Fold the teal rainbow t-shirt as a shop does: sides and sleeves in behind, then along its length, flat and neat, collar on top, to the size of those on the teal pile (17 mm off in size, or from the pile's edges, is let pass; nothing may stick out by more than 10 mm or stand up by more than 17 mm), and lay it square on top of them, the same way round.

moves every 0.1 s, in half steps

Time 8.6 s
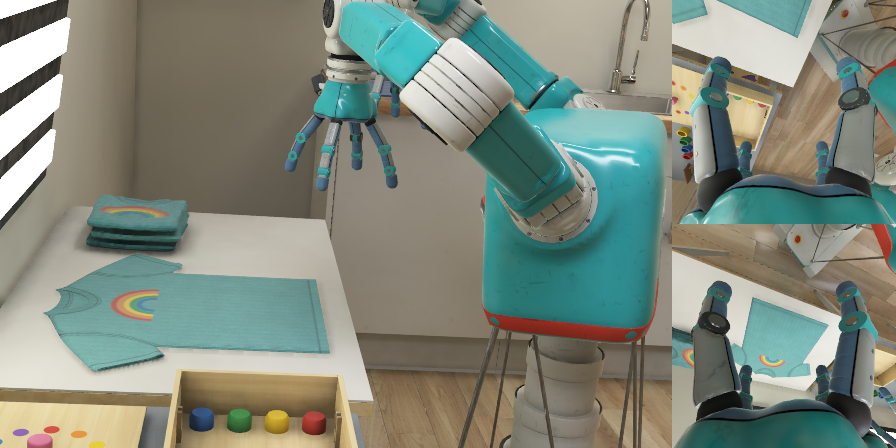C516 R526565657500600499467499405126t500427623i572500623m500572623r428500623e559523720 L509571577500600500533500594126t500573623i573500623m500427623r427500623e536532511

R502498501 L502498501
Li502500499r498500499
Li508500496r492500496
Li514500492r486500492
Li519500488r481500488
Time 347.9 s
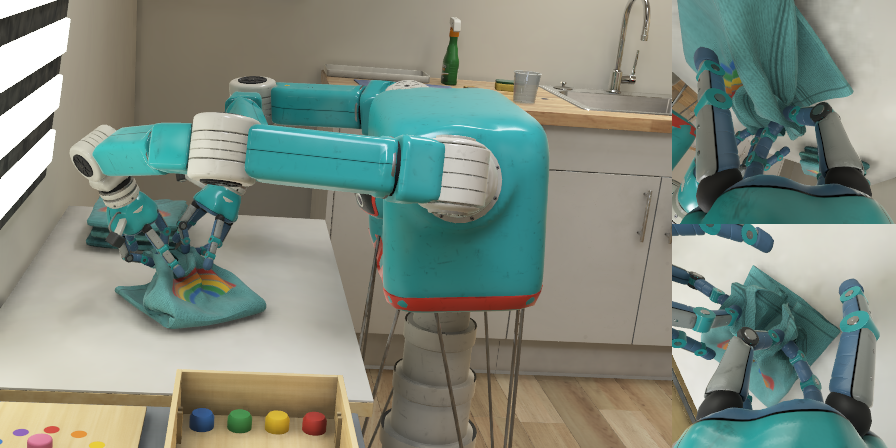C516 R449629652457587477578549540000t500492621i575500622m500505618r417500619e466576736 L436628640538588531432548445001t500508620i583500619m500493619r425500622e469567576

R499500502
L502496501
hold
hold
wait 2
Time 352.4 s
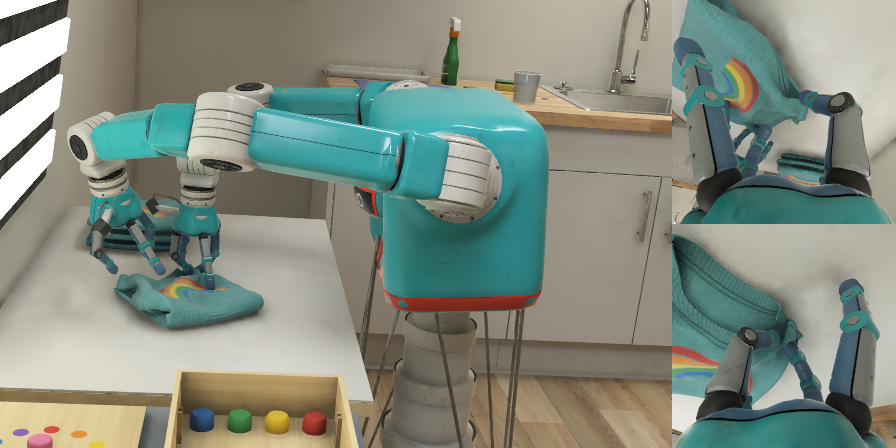C516 R450642662500600500589500546000t500492621i575500622m500504618r417500618e466578732 L427626630522595523433532433048t500531623i592500613m500469623r404500609e470560572

L513494464513492485500t500504500m500495500
L515496467514492488500m500497500
L516502467514492488500t500505500m500495500
L516504467514494488500t500503500m500497500
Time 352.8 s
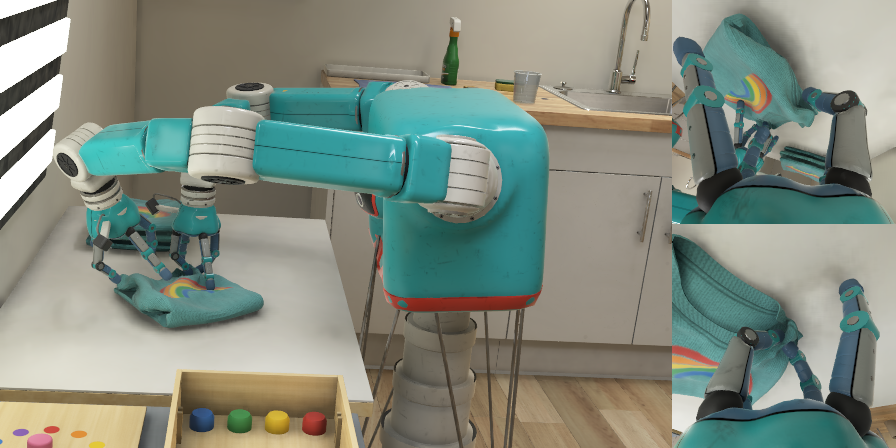C516 R450642662500600500589500546000t500492621i575500622m500504618r417500618e466578732 L430626623530589534441545433057t500536624i592500612m500465623r404500609e471563562

L516508469512494489500t500505500m500495500
L517510474511494491500t500503500r500500499
L517510480511494491500t500505500m500495500
L513510485511494491500t500503500r499500499
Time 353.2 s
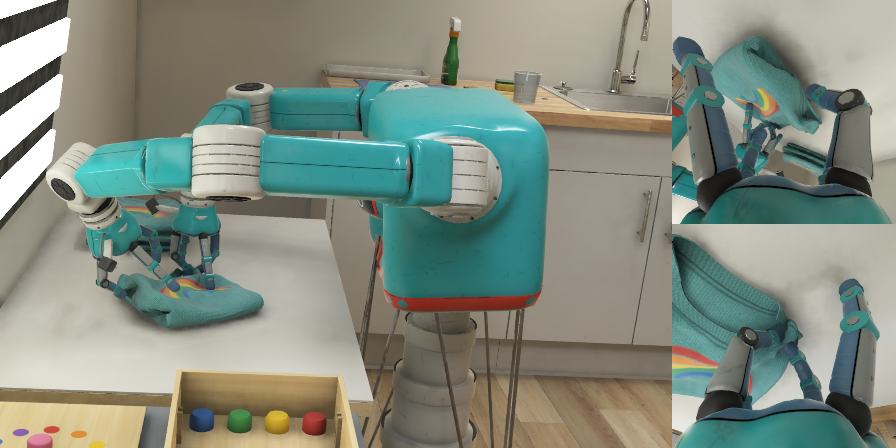C516 R450642662500600500589500546000t500492621i575500622m500504618r417500618e466578732 L433628617535583544448556435067t500540624i592500612m500460623r406500610e473566554

L511514491509496492500t500503500m500497500r498500498
L509520497506498495500r498500498
L506522500503500497500r497500497
L506524502
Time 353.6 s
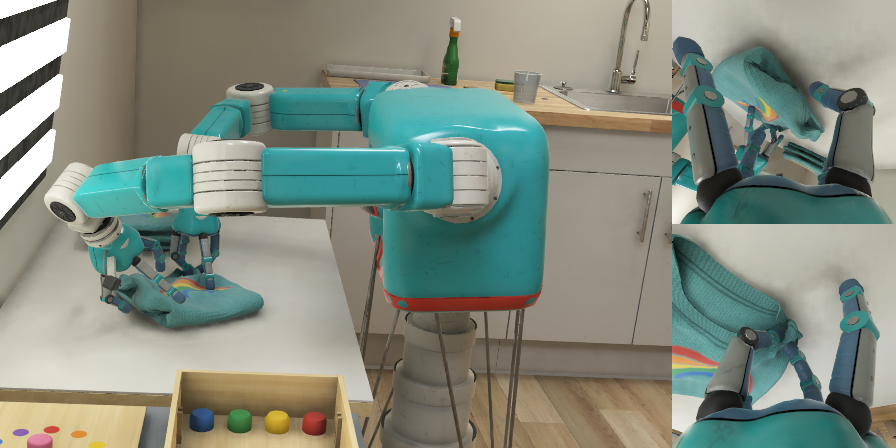C516 R450642662500600500589500546000t500492621i575500622m500504618r417500618e466578732 L435632616537579548452561437072t500543623i592500612m500458623r407500611e474571552

L504514501
hold
hold
L505498506
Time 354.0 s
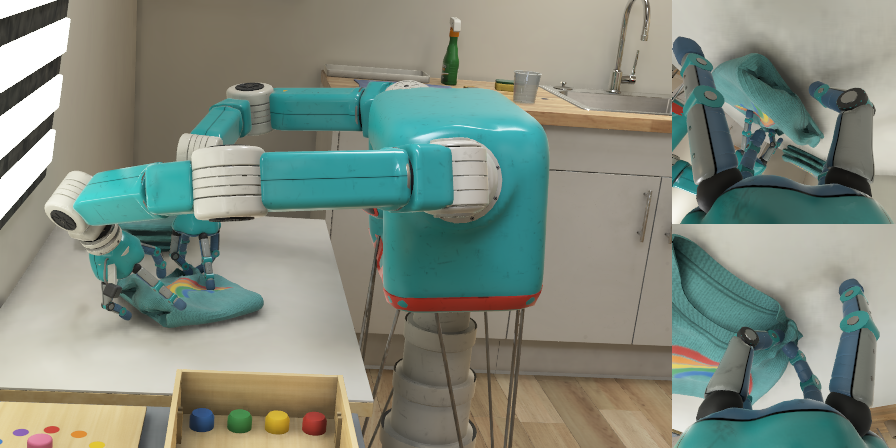C516 R450642662500600500589500546000t500492621i575500622m500504618r417500618e466578732 L435635616538579548452561437072t500543623i592500612m500458623r406500611e473572552

L507498511
L508496515
L507496517
L509498518502500501500e498492506
